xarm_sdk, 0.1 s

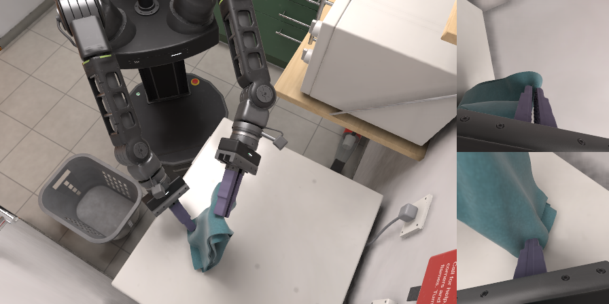R 782 -25 890, 62 34 -71, 48 -88 0, 0. L 828 55 1111, 81 -53 -27, -4 -50 86, 7. Camera 1028 3 1810, -42 13 -90, 27 96 1
right.set_servo_cartesian([782.2, -24.8, 889.8, -179.7, -44.9, 28.2])
right.set_gripper_position(0)
left.set_servo_cartesian([827.7, 54.8, 1110.7, 107.2, -25.3, 49.2])
left.set_gripper_position(50)

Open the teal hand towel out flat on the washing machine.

right.set_servo_cartesian([782.6, -24.4, 886.2, -179.7, -44.9, 28.3])
right.set_gripper_position(3)
left.set_servo_cartesian([827.6, 54.6, 1110.9, 107.2, -25.2, 49.2])
left.set_gripper_position(33)
